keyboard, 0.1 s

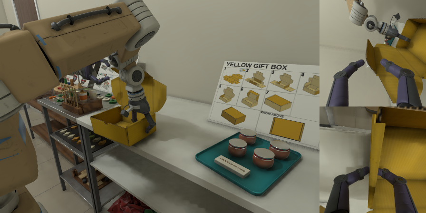R -71 343 692, 12 98 17, -81 0 59, 3, tips 0 -14 140, 0 6 138. L -234 131 844, 91 4 -42, -12 98 -16, 39, tips 0 27 146, 0 -28 147. Base. Camera 1178, -1 33 94, 100 3 0

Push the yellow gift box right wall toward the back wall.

R> x3 thumb 0 -5 3 index 0 6 4 L> a2 f1 w3 i1 x1
